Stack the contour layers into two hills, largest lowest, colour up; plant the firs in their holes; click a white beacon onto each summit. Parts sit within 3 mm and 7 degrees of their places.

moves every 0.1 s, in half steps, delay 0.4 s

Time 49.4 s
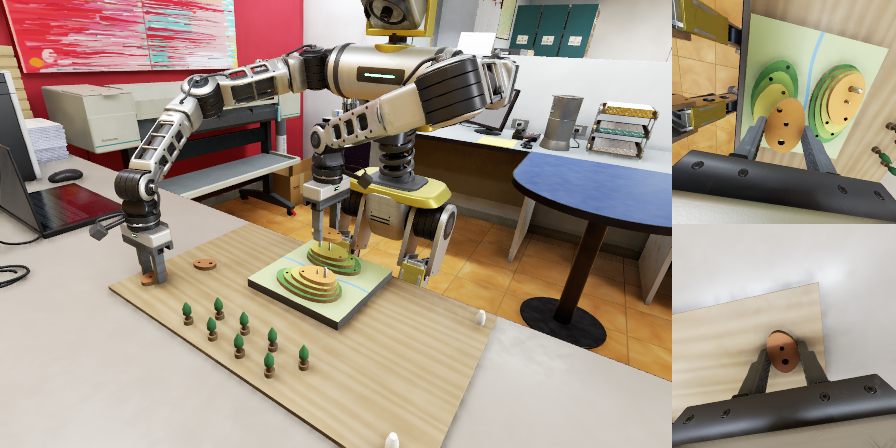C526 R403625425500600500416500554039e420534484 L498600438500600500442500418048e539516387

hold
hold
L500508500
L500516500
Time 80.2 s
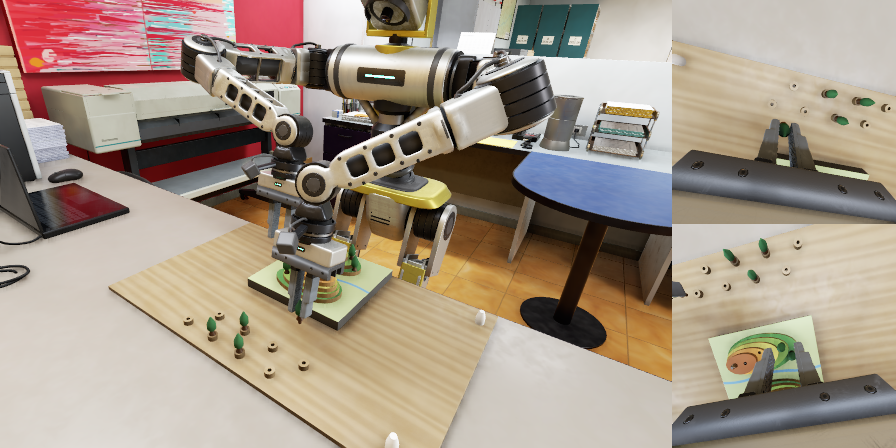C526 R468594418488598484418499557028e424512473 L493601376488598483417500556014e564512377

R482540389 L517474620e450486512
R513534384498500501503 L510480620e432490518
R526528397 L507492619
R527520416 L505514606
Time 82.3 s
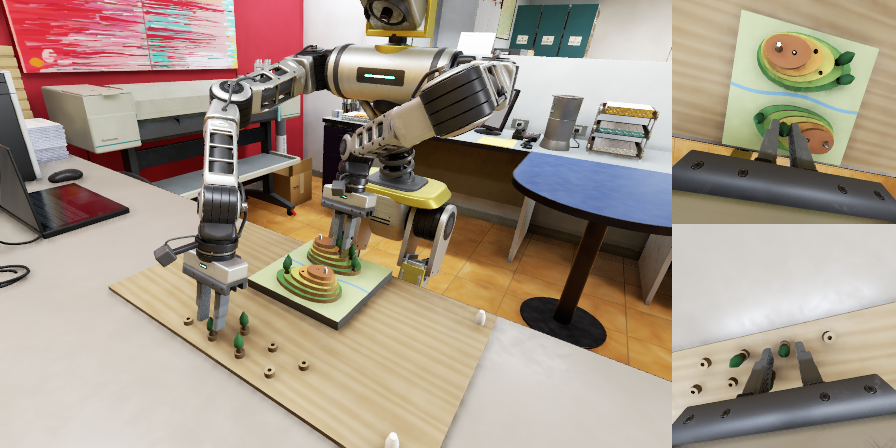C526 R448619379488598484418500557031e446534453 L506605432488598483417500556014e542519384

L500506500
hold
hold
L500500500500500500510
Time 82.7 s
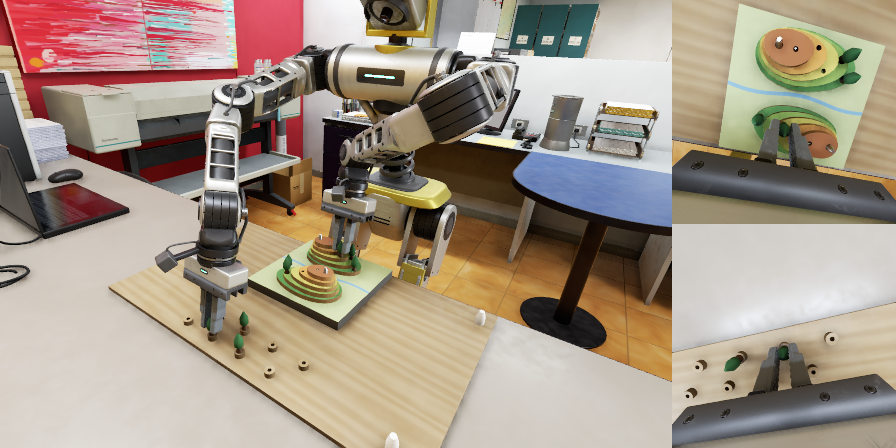C526 R448619379488598484418500557014e446535453 L506608432488598483417500556014e542521385

L500500500500500500509
hold
hold
hold
hold
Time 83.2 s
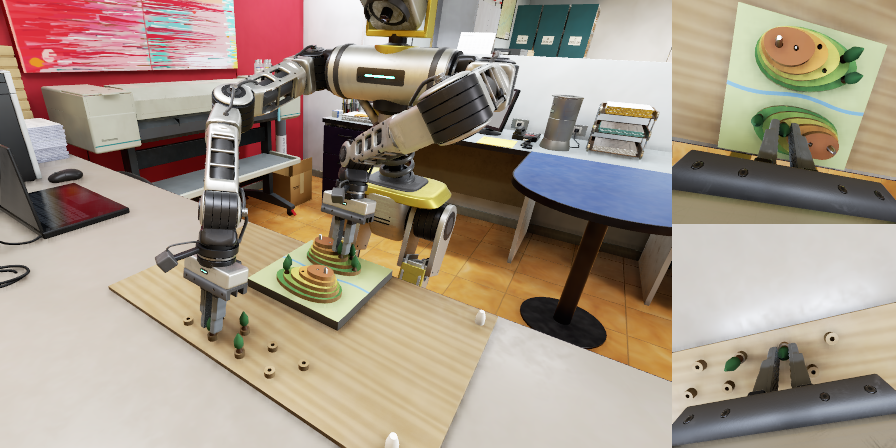C526 R448619379488598484418500557014e446535453 L506608432488598483417500556024e542521385

L500498500
L500484500
R500498500 L500464500
R500488500 L500434500
R500474500 L502412492
R500450507 L503434454
R496430519 L505474412500500500504
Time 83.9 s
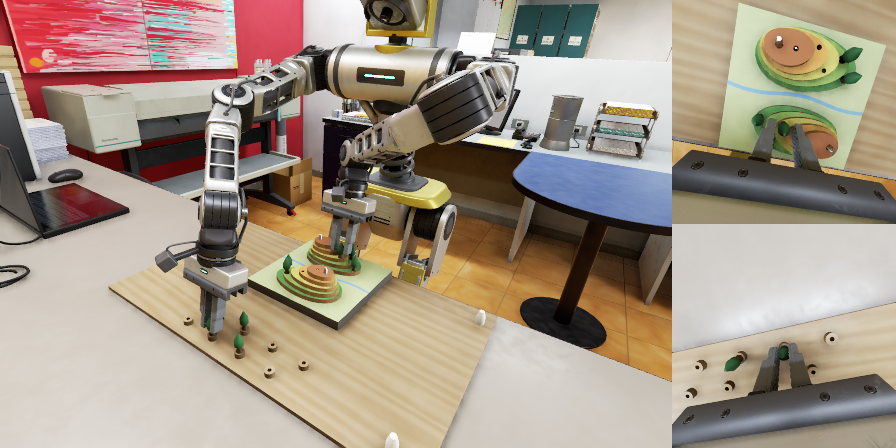C526 R448619379488598484418500557014e446535453 L506607432488598483417500556023e542520385

R490438553 L505504392e589480470
R486456590 L506518389e582492478
R487466616 L499526386e569504484
R496466622e436450588 L489530381e545508491
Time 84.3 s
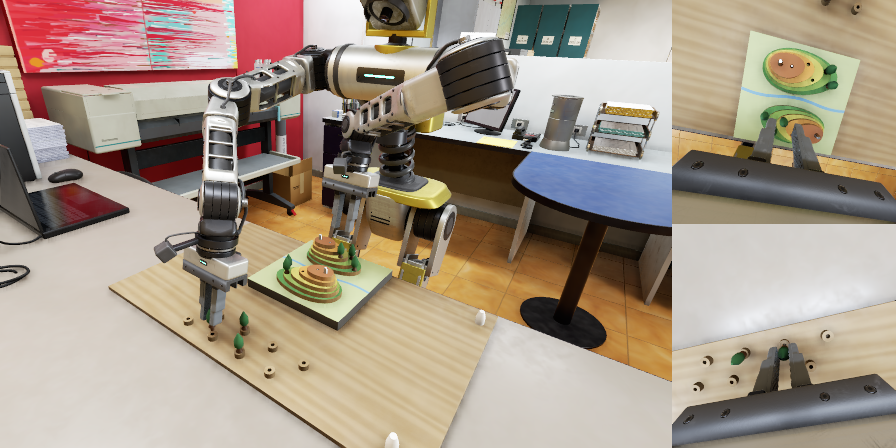C526 R448613380488598483418500557014e443531454 L507592428488598483418500557023e548509382

R526466611e456452570 L468532386
R563464595e476462543 L444534398
R595466563 L420532416
R615470533 L400530433500502500503
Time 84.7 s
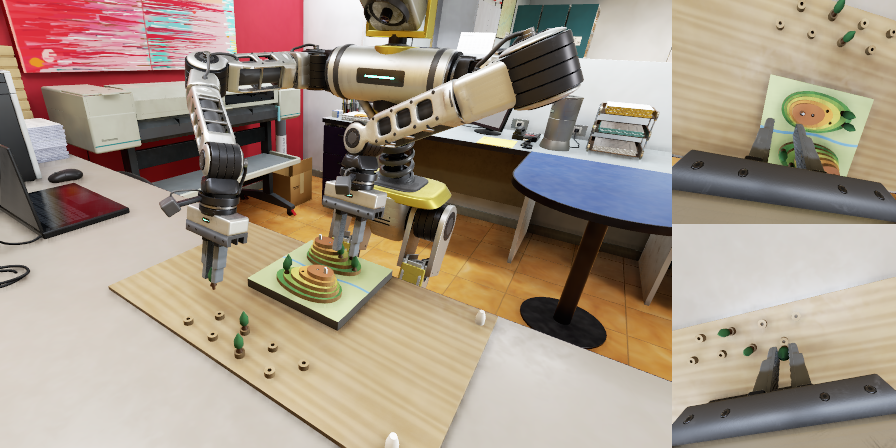C526 R446602397488598483418500557014e428519468 L507595404488598483417500556027e566508377

R625484519 L390530450
R624494511 L383526461
R596524509 L395522471
R559554505 L411520476
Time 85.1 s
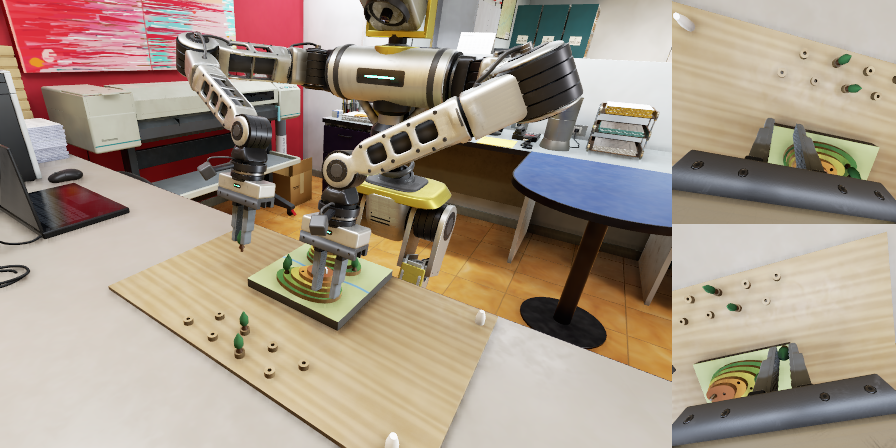C526 R461593418488598483418500557014e424510474 L493603380489598484417500556029e559514378

R528558502 L434516485
R509540499 L458510495
R500520500 L480504499
R500508500
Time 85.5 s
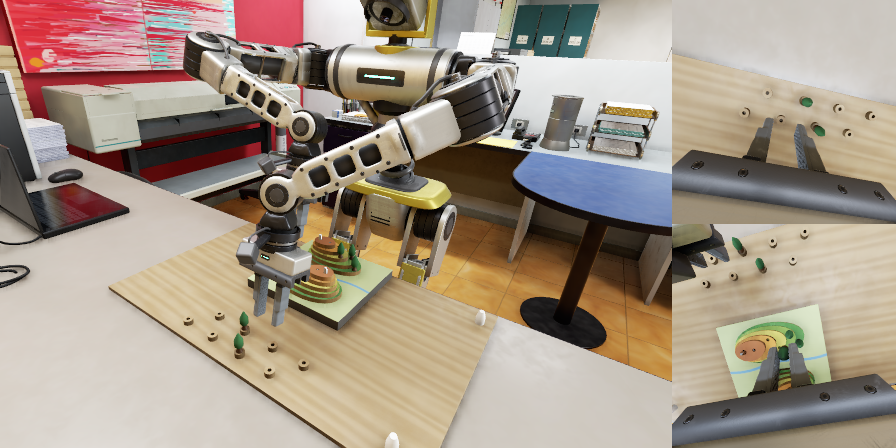C526 R484595420488598484418499557014e434515461 L471608371489598484418500557030e540525386

hold
R500500500
hold
hold
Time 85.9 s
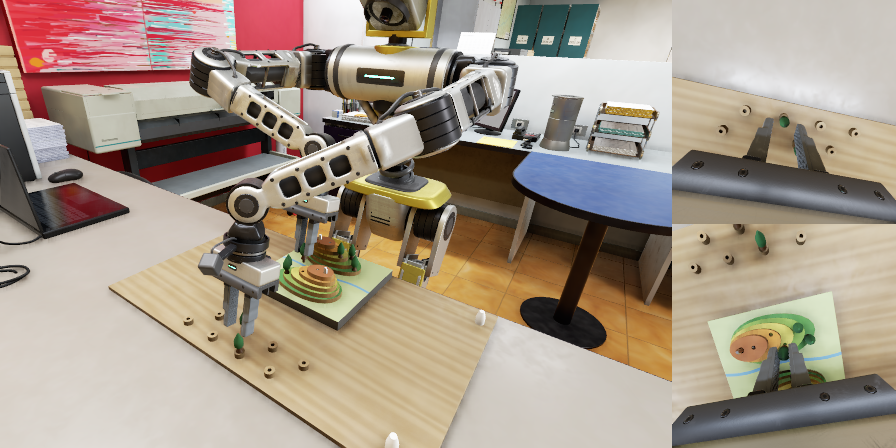C526 R486603420488598484418499557014e435518459 L463610369489598484418500557030e534528391

R498504501 L497518499
R497510499 L497538499500498500500
R499514498 L498544501
R500514500 L498536501
R501512502 L500520500
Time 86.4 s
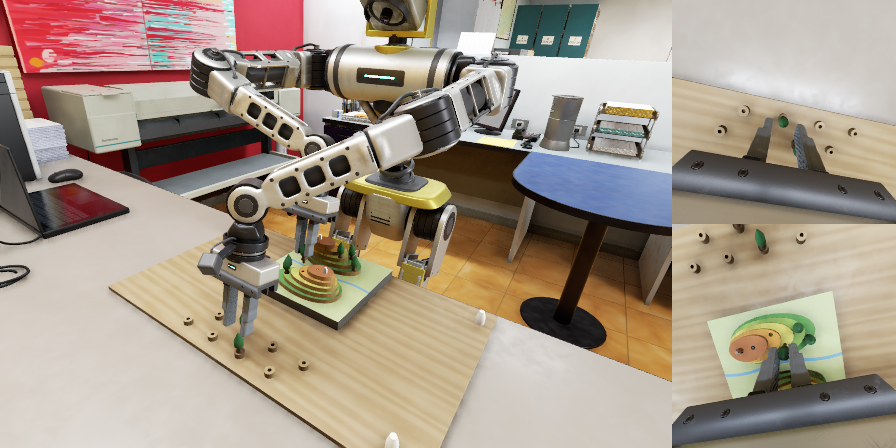C526 R486603420488598484418500557014e435518459 L463610369488598484418500557030e534528391

R500512500 L500506500500500500477
R500512500
R500512500
hold
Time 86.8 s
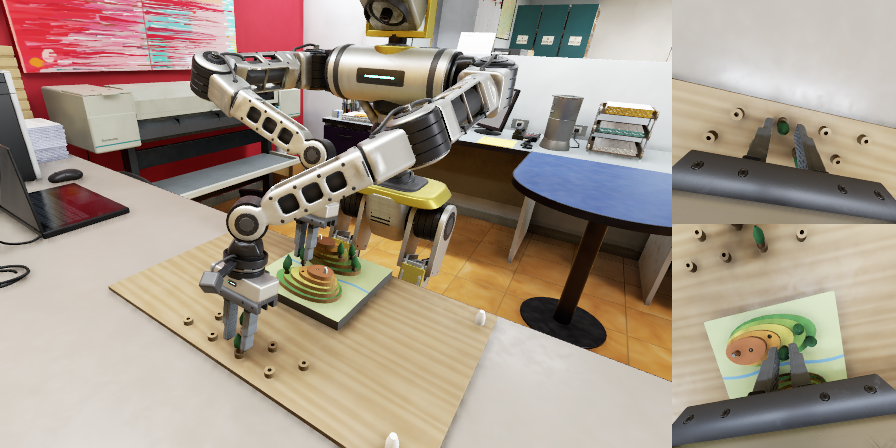C526 R486606420488598484418499557014e435520459 L462619369489598484417500556030e532535394

hold
hold
R500500500500500500510
R500500500500500500509
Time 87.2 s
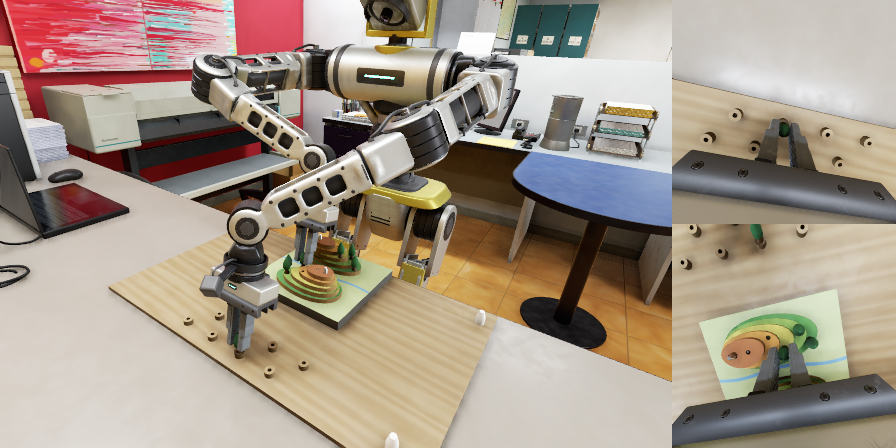C526 R486608420488598484418500557014e436522459 L462619369489598484417500556014e532535394

hold
hold
L500494500
L500484500
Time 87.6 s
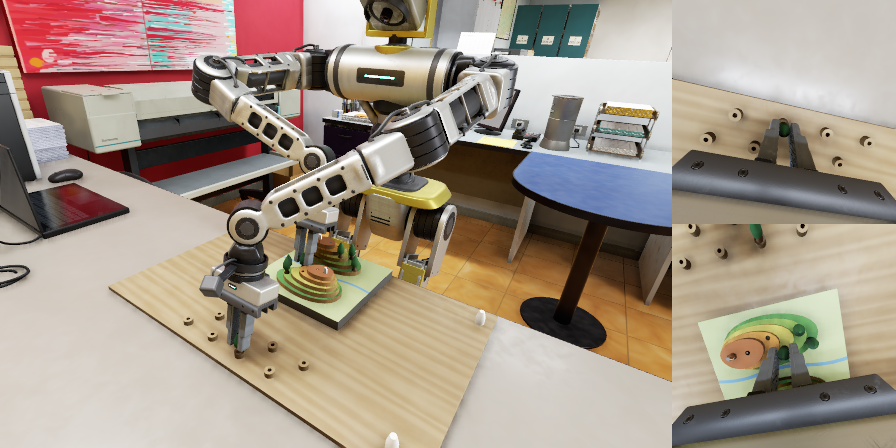C526 R486608420488598484418500557024e436522459 L462619369489598484417500556014e532535394

R500490500 L503464501
R500474500 L505442504
R500450500 L526438509
R497426499 L558452523
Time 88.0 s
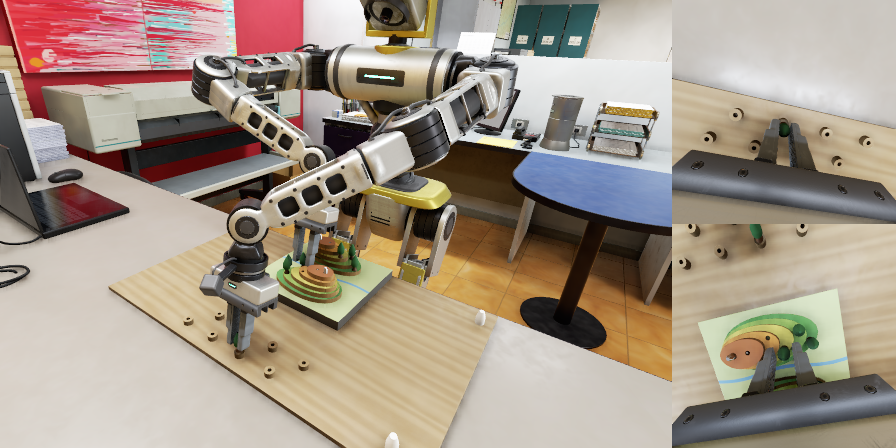C526 R486608420488598484418500557023e436522459 L462618369489598484417500556014e532535394

R488418501500500500503 L583466532
R447448508e463456545 L598472539
R401488515 L608474547e585448465
R376514518 L607476557e582448475
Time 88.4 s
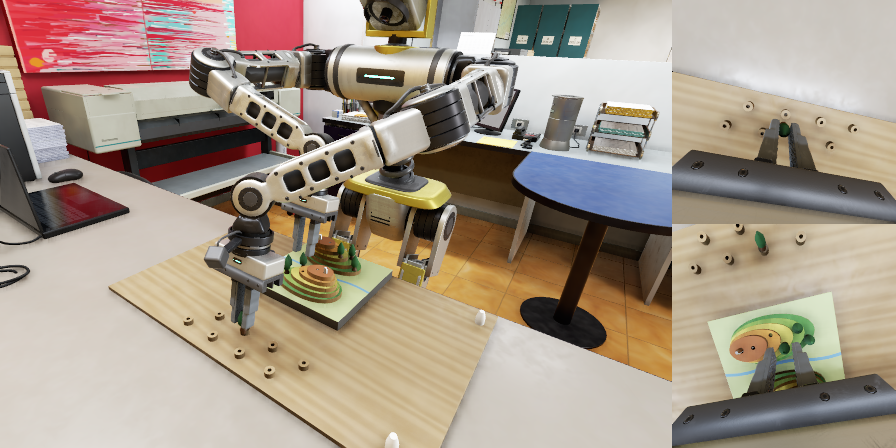C526 R486600420488598484418500557023e435518460 L466607371488598483417500556014e537526388

R374526514 L600474567
R378536496 L587472583
R393544472 L570472598
R445544434 L546474609
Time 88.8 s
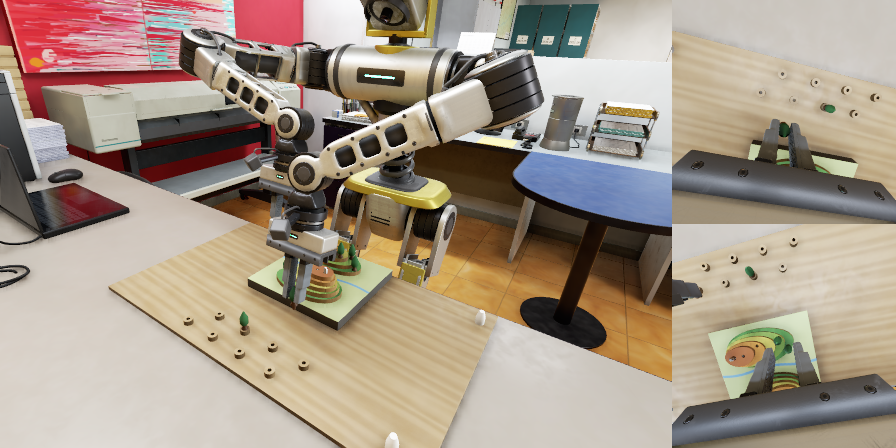C526 R471592422489598483418500557026e427509469 L488600380488598483417500556014e555514379

R498542399500500500503 L523474615
R540536382 L507474619
R560530386498500501503 L496478622
R560524400 L492490622e396504540
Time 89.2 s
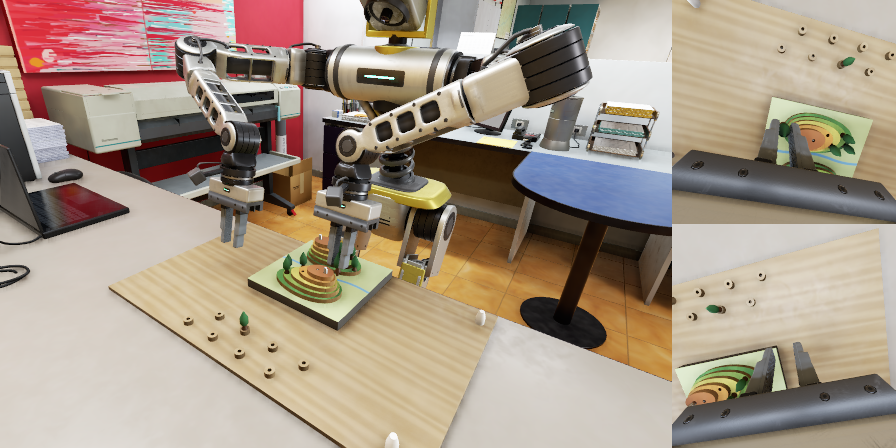C526 R447600419489598484418500557026e419513483 L505594399488598483417500556014e567506377

R552518418 L494506614
R540512441 L495534581
R527508462 L496558547
R515504480 L499552520
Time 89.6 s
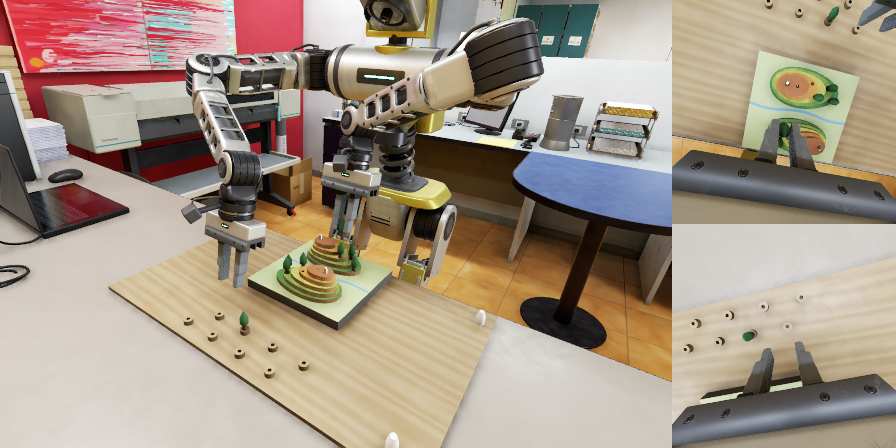C526 R455608395489598484418500557031e431521464 L506589425489598483417500556014e554505380

L499534506
L500516500
L500506500500502500500
hold
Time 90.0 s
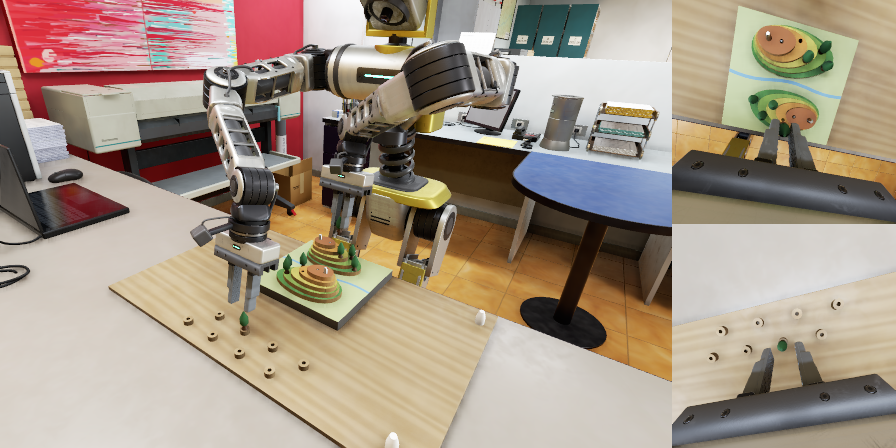C526 R462610383488598484418500557031e443527454 L505598441489598483417500556014e535514389

hold
hold
R500520500 L499504498
R498538501 L501508497
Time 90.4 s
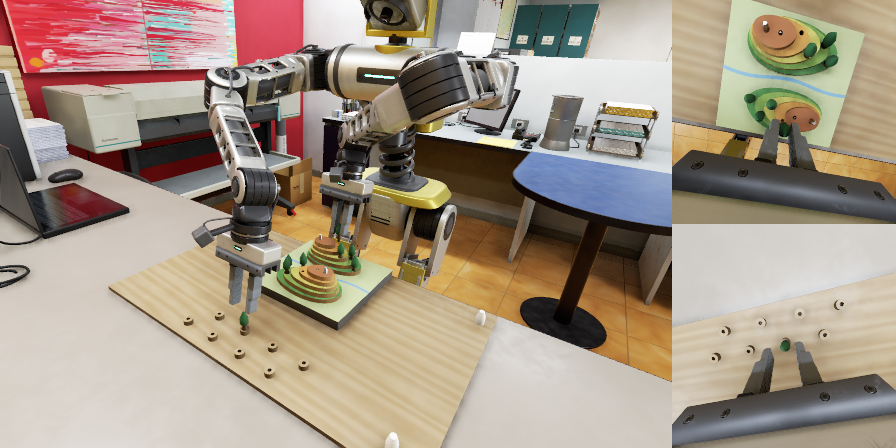C526 R462610383488598483418500557031e443527453 L505600441489598484418500557014e535515389

R501544502 L502512499
R500536500 L500514500
R500522500 L500514500
R500506500500500500477 L500514500
L500512500
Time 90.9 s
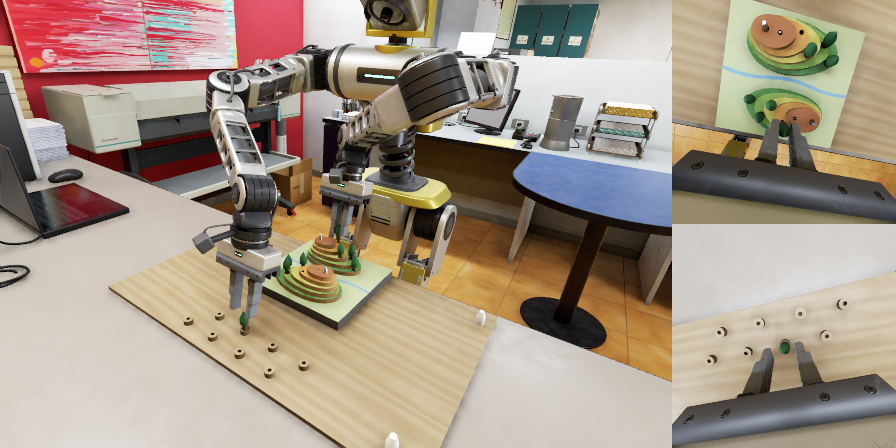C526 R462616383488598483418500557031e445531453 L505602441489598484418500557014e535516389

L500510500
hold
hold
hold
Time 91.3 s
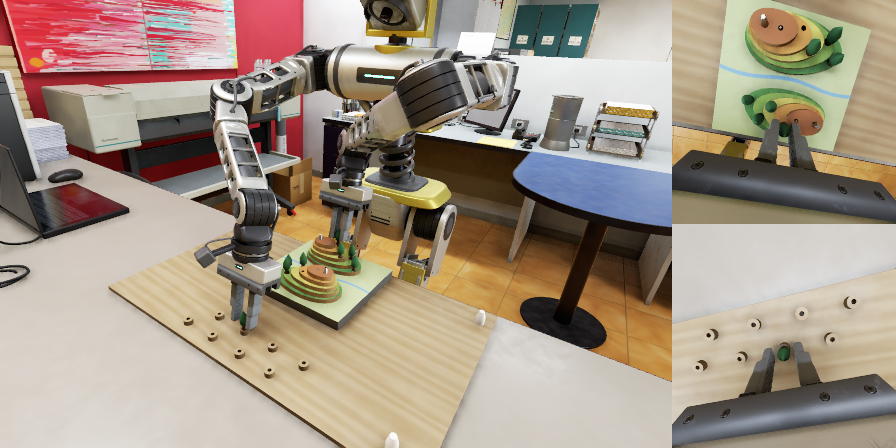C526 R462619383488598483418500557015e446533453 L505604441489598484418500557014e534518390

L500500500500500500511
hold
hold
hold
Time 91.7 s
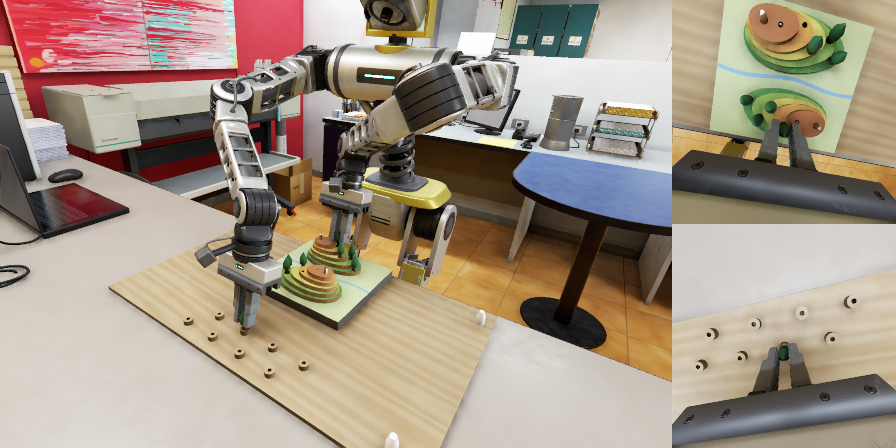C526 R462619384489598483418500557014e446533453 L505606441489598484418500557014e534519390

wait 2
R500494500 L500492500
R500484500 L500478500
R500464500 L500452500
R501444502 L500422500
R516430520 L518424488
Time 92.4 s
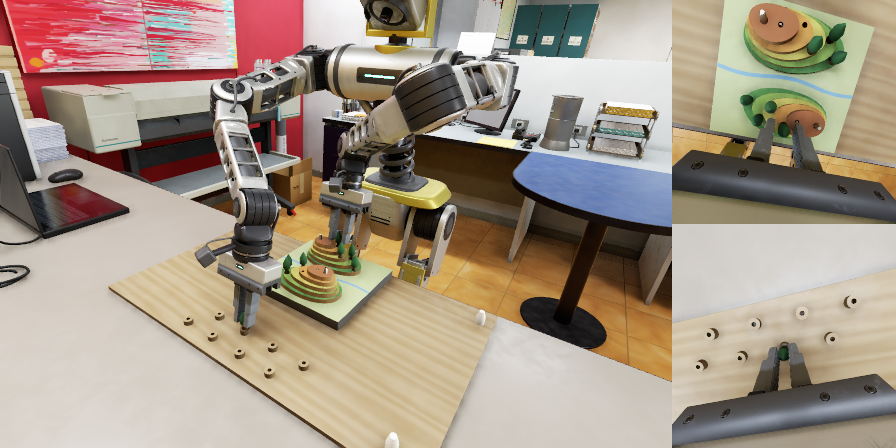C526 R462619384489598483418500557014e445532453 L505606441489598484418500557025e534518390

R541428549e470434516 L549458461503498498500
R558432570e469434519 L572496438505498497503
R566438578 L583524426507500495500
R570446583 L585538422507500495500
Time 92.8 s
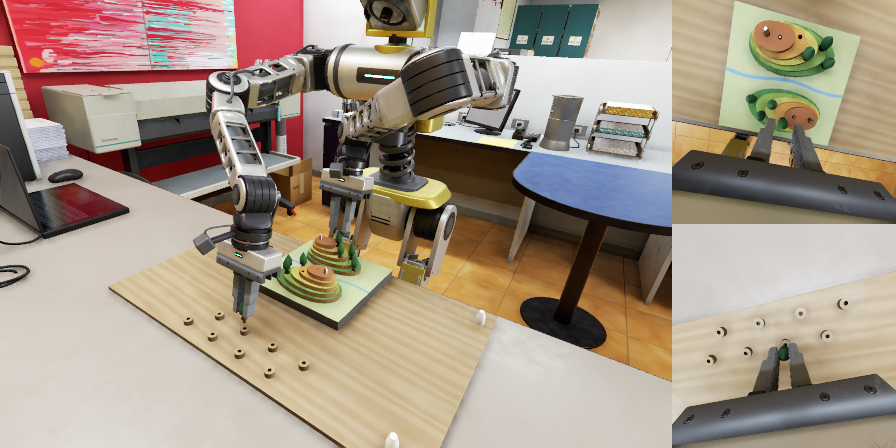C526 R462612384488598483418500557014e443528454 L505595441488598484418500557025e536512389

R571456585 L581540417507500495500
R559486571 L584540420507500495500e666540487
R540530548 L590540430507500495500e685566508
R523552526 L602542444505500494503e689566537
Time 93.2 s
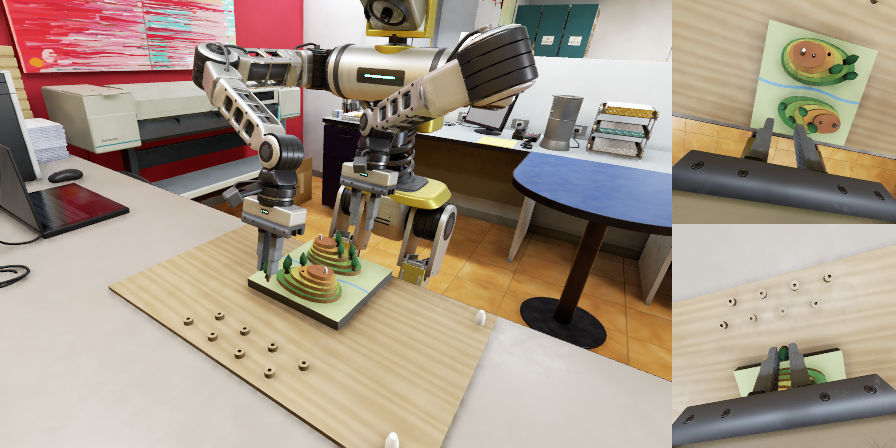C526 R473597397488598483418500557014e437515458 L519592429490599487417499556028e556507379

R508544509 L611542457505500494500e678554564
R501524502 L615542462505500494500e656532582
R501510502 L611540457504500495500e628508587
L600536458504500495500
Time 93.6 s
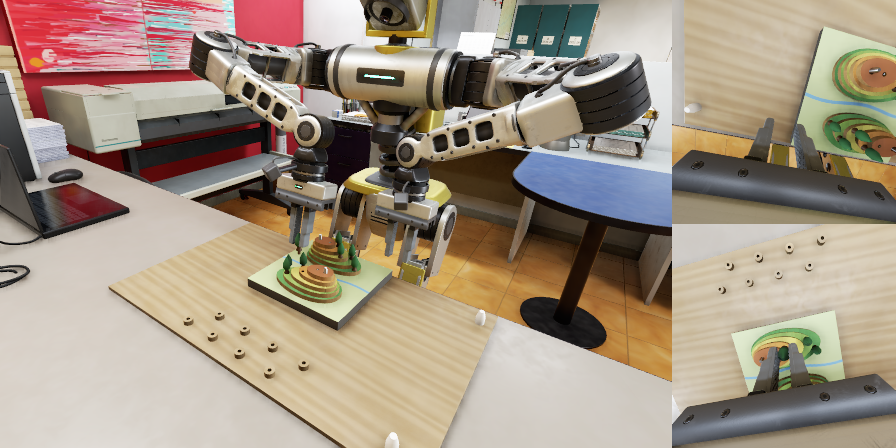C526 R485594412488598483418500557014e437511458 L537601412493600493417499556028e592515376

L583530465505500497500
L561524472503500498503
L540516480
L519508489501500497500
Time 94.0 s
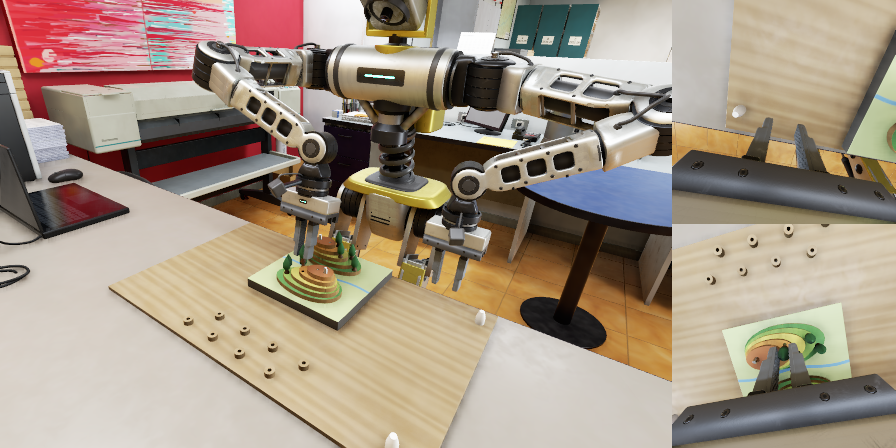C526 R487600413489598483418500557014e438515457 L562610403497600497417499556031e627523393

L507502495
hold
hold
hold
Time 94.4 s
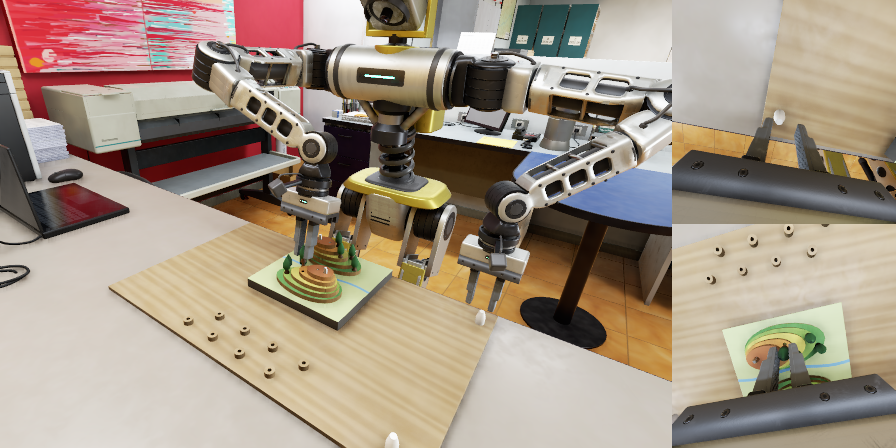C526 R487600413489598483418500557014e438515457 L576616397499600500417499556031e636521402

hold
R499506498 L499518498
R499510498 L499536498
R499514498498500501500 L499540498
R500514500 L500532500
R501514502 L500518500
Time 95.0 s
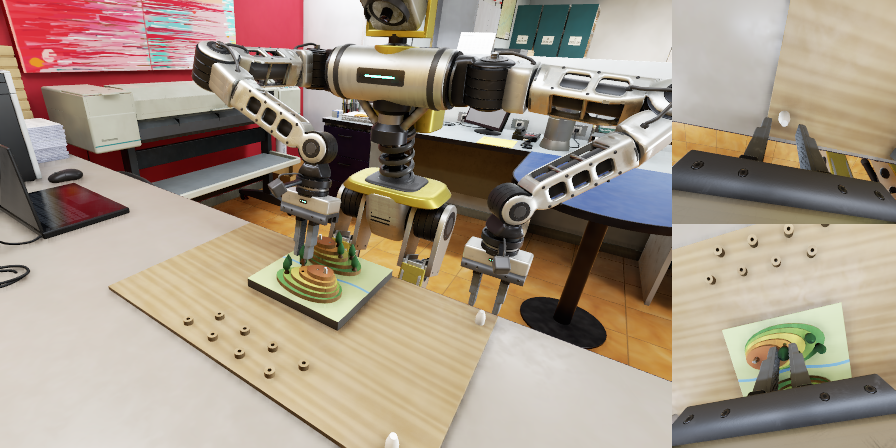C526 R487600413489598483418500557014e438515457 L577616396500600500417500556034e636521403

R500514500 L500506500500500500474
R500512500
R500510500
hold
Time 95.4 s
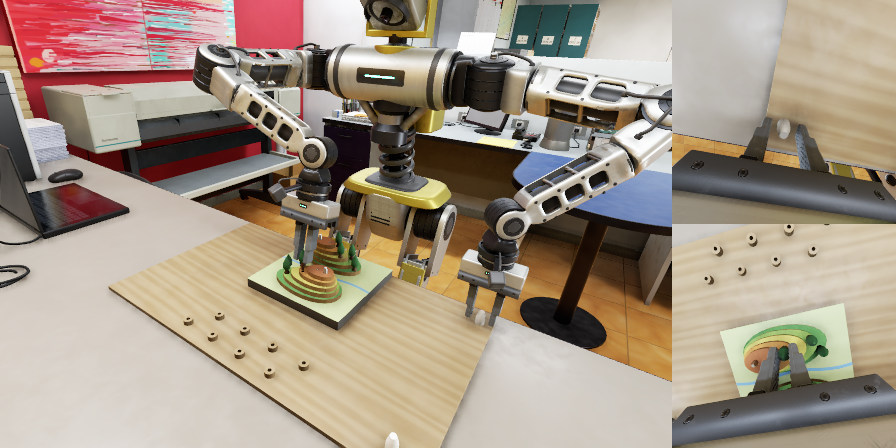C526 R486603413488598483418500557014e438517456 L577624396500600500417500556034e632523398

hold
hold
R500500500500500500511 L498486501
L492468506
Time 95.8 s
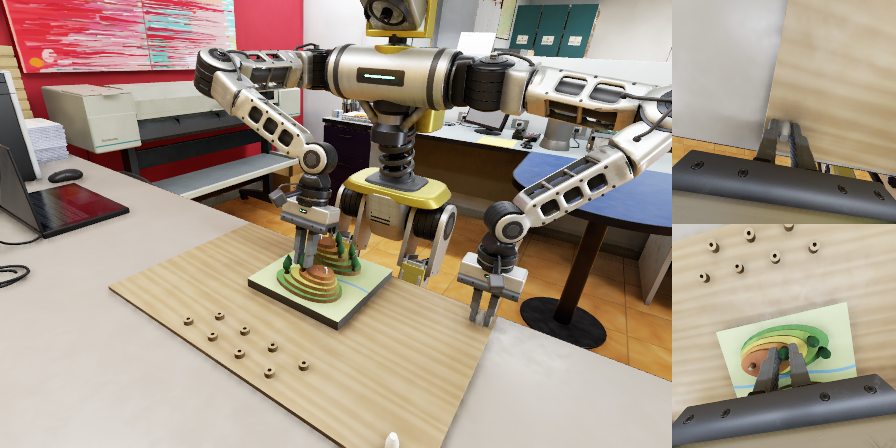C526 R486606413488598483418500557014e439518456 L577624396500600500417500556017e632523398

L463454521
R500498500 L436448537
R500484500 L418444550
R500462500 L408444554
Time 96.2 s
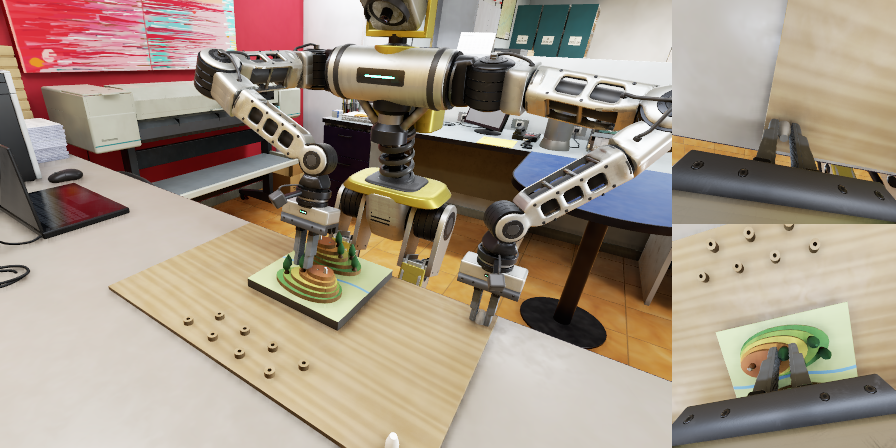C526 R486606413488598483418500557023e439519456 L577623396500600500418500557017e633523398

R500430500 L405446556
R492410506502500499503 L404450559
R459434528505500497500 L403454560
R421474555510500493504 L400460559
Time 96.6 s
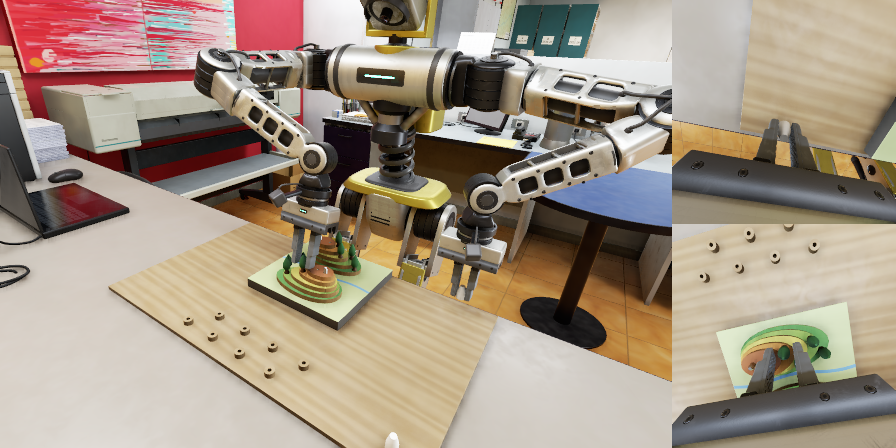C526 R486604413488598483418500557025e438518456 L564612403500600500417500556017e627524393

R402504570512500492500 L397468562
R399518575512500492500e435498603 L395476563
R399522575514500493500 L395484563501500502500
R402522573514500493504 L393490564
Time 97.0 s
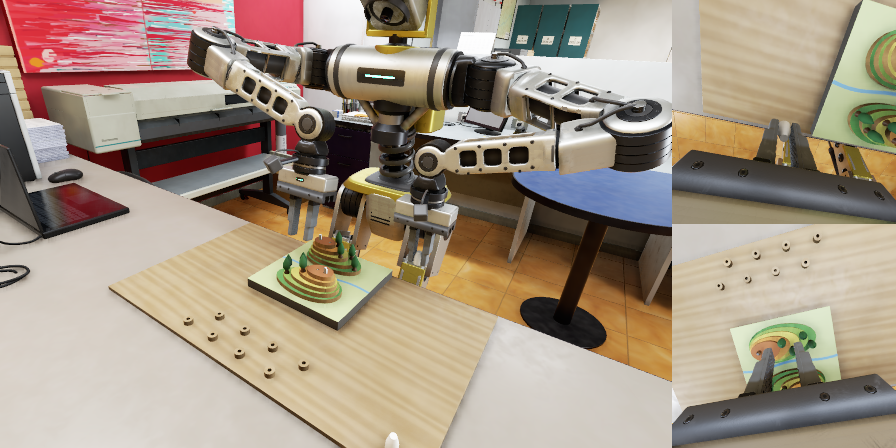C526 R481589417490598485418500557031e429508467 L541600417500600500418500557017e594528377

R412520566510500493500 L393494564
R428516554508500494500 L397498562
R452510536508500497500 L416510551
R470508520504500499500 L438522538
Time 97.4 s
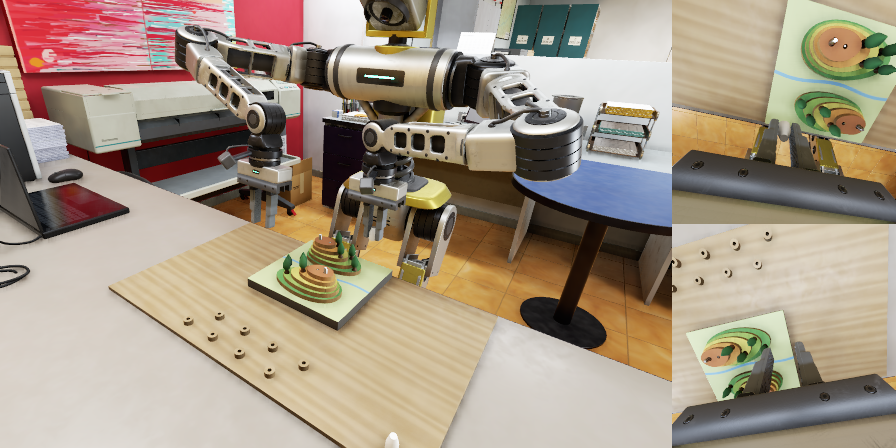C526 R461591431495600493417500556031e419508484 L520595429500600500417500556017e569531377

R487504509 L465528519
R495500503 L487526506
L498516501
hold
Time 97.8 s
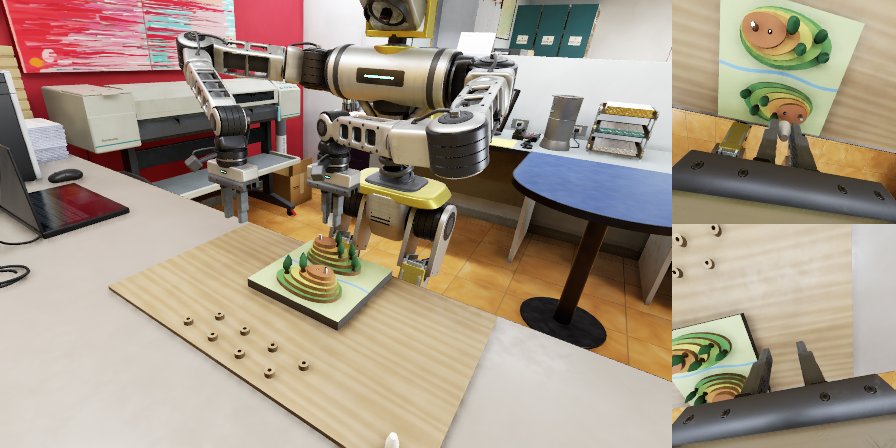C526 R445595443500600500417500556035e414511502 L497596443500600500417500556017e541535388

hold
hold
hold
L502502499
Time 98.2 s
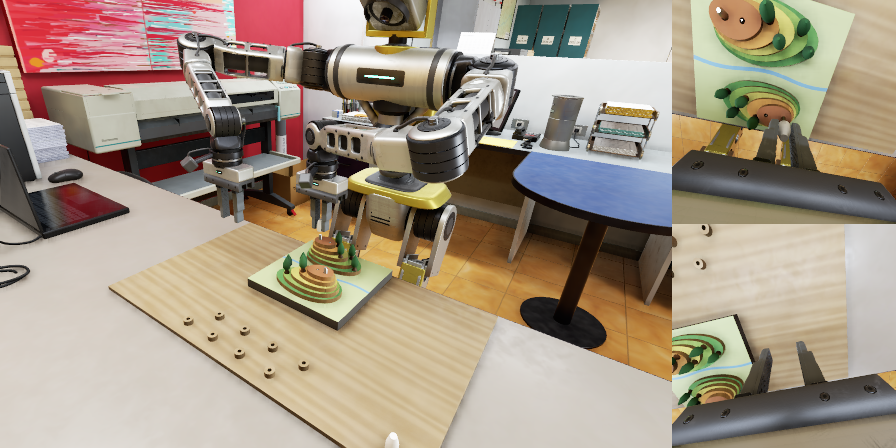C526 R443595444500600500417500556035e414511503 L494600445500600500417500556017e540537389

L502506499
L500510500
L500510500
L500510500
L500510500
L500510500
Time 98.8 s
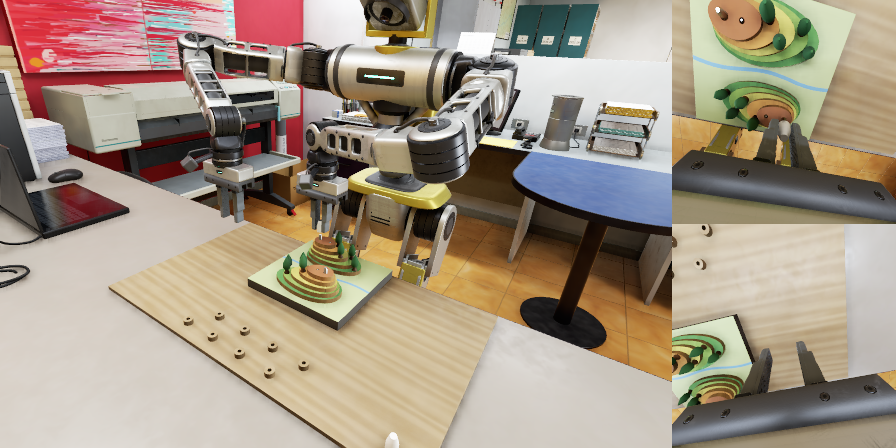C526 R443595444500600500417500556035e414511503 L494601445500600500417500556017e540538389

L500510500
L500510500
L500510500
L500510500
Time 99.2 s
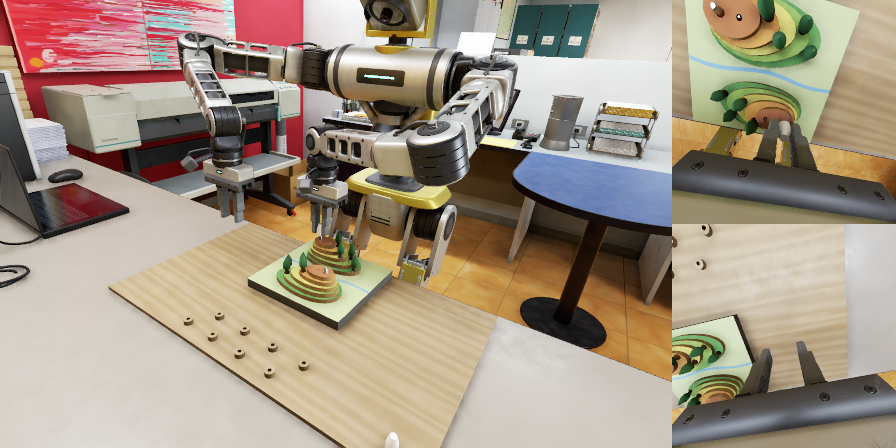C526 R443595444500600500417500556035e414511503 L494603445500600500417500556017e540539390

L500510500
L500512500
L500514500
L500516500
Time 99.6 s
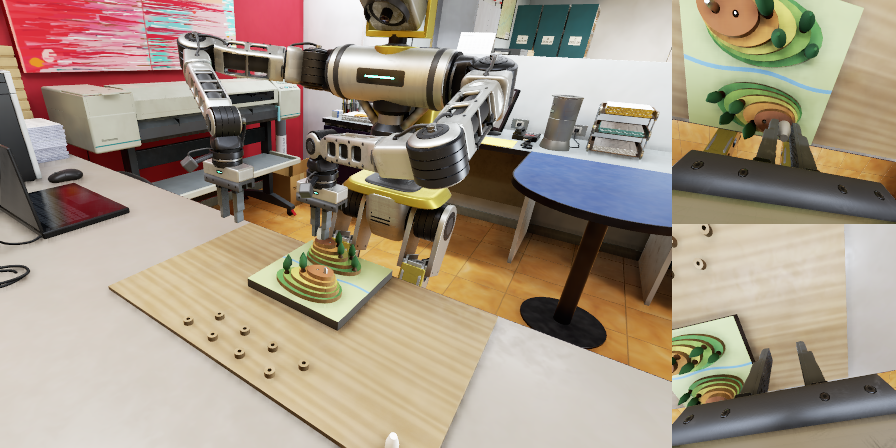C526 R443595444500600500417500556035e414511503 L494605445500600500417500556017e540540390

hold
L499512498
L499510498
L499506498
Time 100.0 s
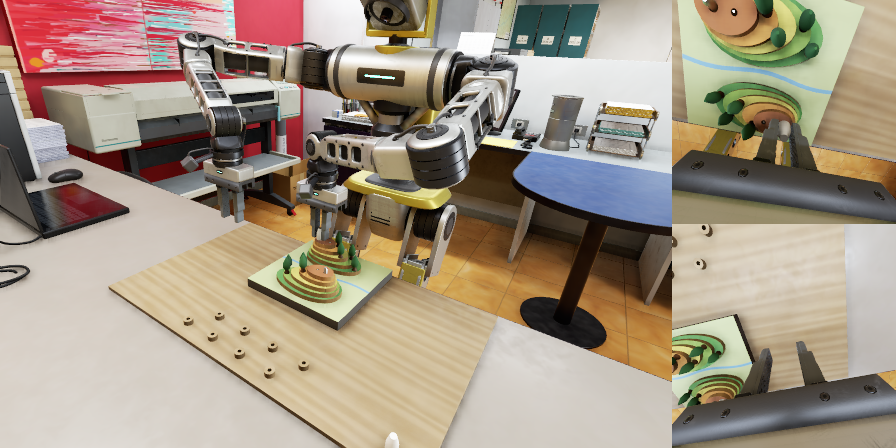C526 R443595444500600500417500556035e414511503 L494606445499600500417500556017e540540390

R499500498 L499502498
L499500498
L499496498
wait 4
L500500500
hold
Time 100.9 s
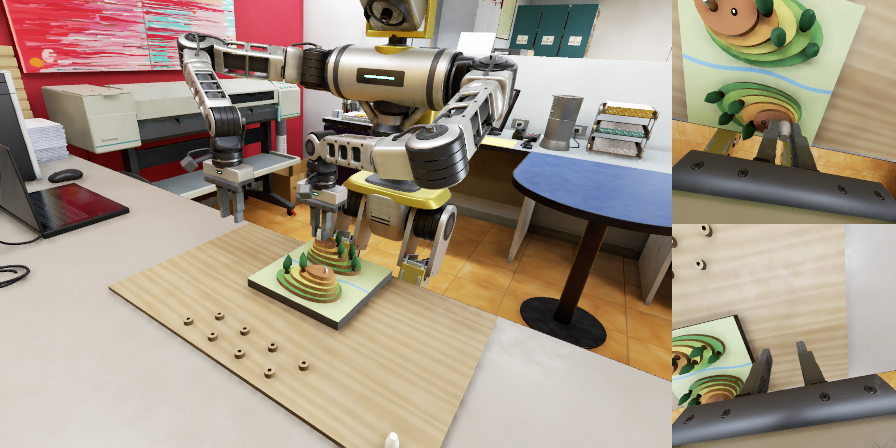C526 R443595444500600500417500556035e414511503 L494606445500600500417500556017e540540390

hold
hold
L500500500500500500511
hold
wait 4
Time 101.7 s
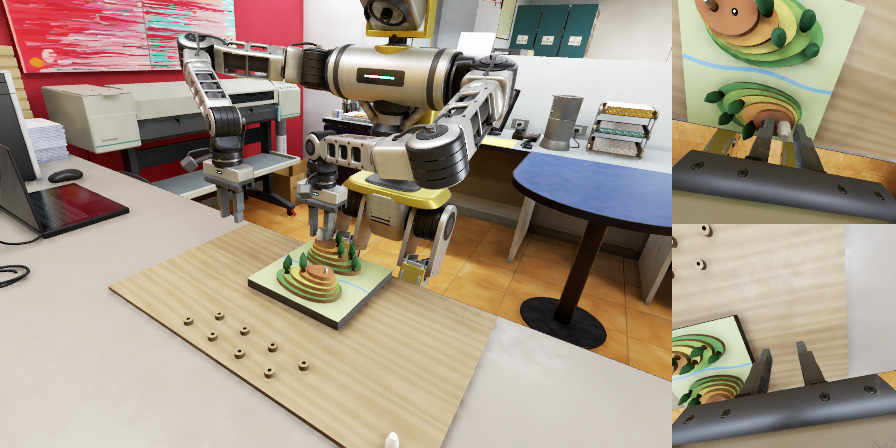C526 R443595444500600500417500556035e414511503 L494606445500600500417500556028e540540390

L500494500
L500476500
L500450500
L502420499
L506416481
L514450439500496500500
L522490402500492500500
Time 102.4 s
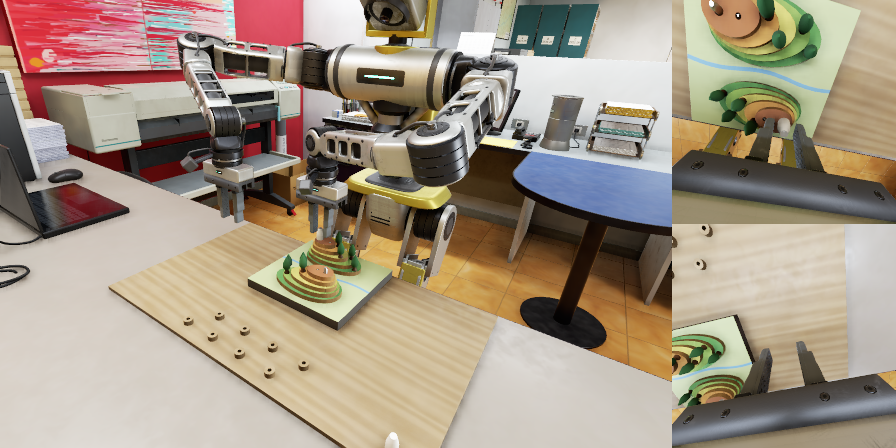C526 R443595444500600500417500556035e414511503 L494602445500600500417500556028e540539390

L530516385500492500500
L530528382499492498503
L529532380499490498500
L529532380500490500500
